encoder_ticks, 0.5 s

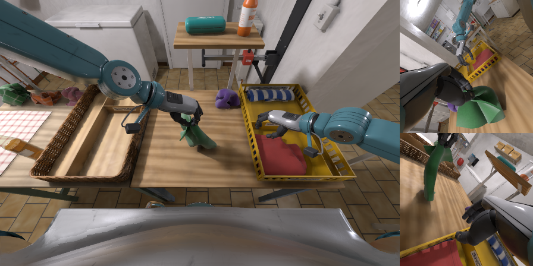R joints 33 79 -48 129 58 -33 14, 413 -248 153, 16 13 -98, 75 62 20, 35, tips 15 22 124, 21 72 125, 4 72 125. L joints 135 26 -143 126 161 3 -61, 389 31 234, 13 -15 -98, -17 97 -17, 2, tips 17 -39 123, 21 -55 124, 4 -57 125. Torso joints 340. Base. Head 0 57. Camera 127 0 582, 54 0 -84, 0 -100 0
2423,2949,1501,3515,2713,1678,2212,35,15,22,124,21,72,125,4,72,125,3588,2342,420,3481,3881,2077,1353,2,17,-39,123,21,-55,124,4,-57,125,340,0,0,2048,2049,2700

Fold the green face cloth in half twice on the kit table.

2423,2949,1501,3516,2713,1677,2212,34,15,23,124,21,72,125,4,71,125,3640,2366,487,3436,3674,1888,1533,0,17,-54,117,21,-47,120,5,-52,123,340,0,0,2048,2049,2700
